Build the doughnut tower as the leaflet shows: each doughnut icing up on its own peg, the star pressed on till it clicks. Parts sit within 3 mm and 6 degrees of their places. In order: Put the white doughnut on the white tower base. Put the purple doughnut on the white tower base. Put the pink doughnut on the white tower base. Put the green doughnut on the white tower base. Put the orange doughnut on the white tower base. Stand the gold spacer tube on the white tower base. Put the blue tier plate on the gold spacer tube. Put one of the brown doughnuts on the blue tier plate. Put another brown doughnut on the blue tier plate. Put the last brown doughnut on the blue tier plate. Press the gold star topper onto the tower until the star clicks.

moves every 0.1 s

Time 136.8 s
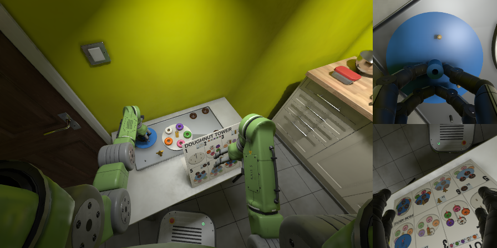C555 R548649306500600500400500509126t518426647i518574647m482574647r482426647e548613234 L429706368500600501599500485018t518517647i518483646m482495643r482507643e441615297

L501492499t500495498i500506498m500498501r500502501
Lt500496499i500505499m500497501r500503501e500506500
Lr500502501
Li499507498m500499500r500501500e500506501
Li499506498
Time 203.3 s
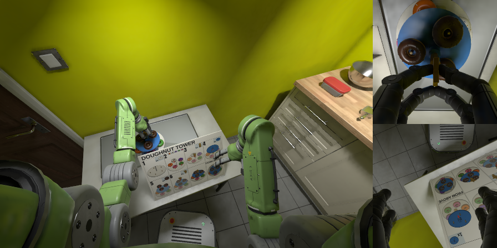C555 R548651306500600500400500509126t518426647i518574647m482574647r482426647e548614234 L441684365517598508466498594000t518509644i518492644m482495643r482505643e444627284

hold
L500501498
hold
hold
hold
L500500499
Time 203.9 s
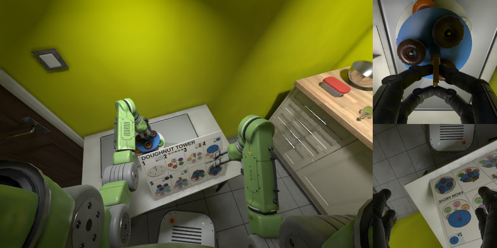C555 R548651306500600500400500509126t518426647i518574647m482574647r482426647e548614234 L441685365517598508466498594000t519509644i518492644m482495643r482505643e444627284

L500501499
L501502499
L501502499
L501502499
L500502499
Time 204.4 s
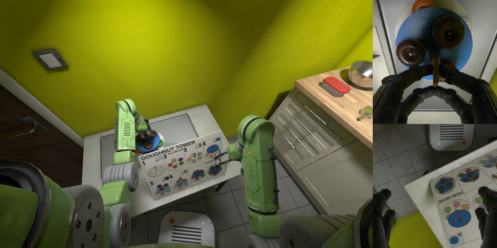C555 R548651306500600500400500509126t518426647i518574647m482574647r482426647e548614234 L441686365517598509466498594000t519509644i518492644m482495643r482505643e444627284

L500503499
L501503499
L501504499
hold
L500504499
L500505499
hold
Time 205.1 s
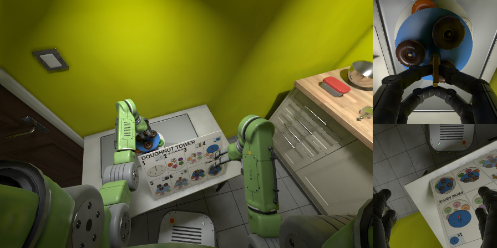C555 R548651306500600500400500509126t518426647i518574647m482574647r482426647e548614234 L441686366517598509466497594000t518508644i518492644m482495643r482505643e443627285

hold
L501505499t500475485i500536475m500532477r500468477
L501506499t500474484i500537474m500533476r500467476
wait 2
L501507499
hold
L501508499
hold
L501508499499500499500
hold
